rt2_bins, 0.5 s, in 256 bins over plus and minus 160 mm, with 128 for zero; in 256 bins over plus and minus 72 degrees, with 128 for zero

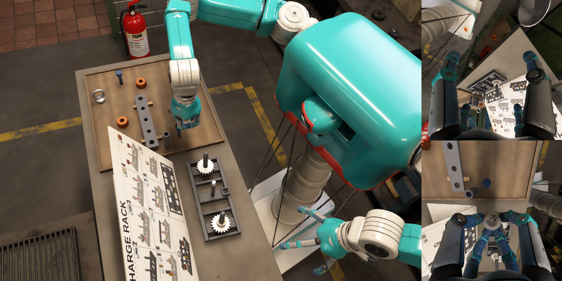R 427 -222 170, 0 0 -100, -51 86 0, 17, tips 0 -24 123, 25 0 122, 0 6 123, -6 0 122. L 351 231 189, 18 -36 -92, 33 90 -28, 126, tips 0 73 123, 73 0 123, 0 -73 123, -73 0 123. Camera 699 290 1005, -31 -43 -85, -85 53 3

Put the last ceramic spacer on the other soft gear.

0 121 193 127 128 128 128 251 128 128 128 128 128 128 128 128 128 128 128 128 128 128 128 128 128 128 0 128 128 128 128 128 128 128 128 128 128 128 128
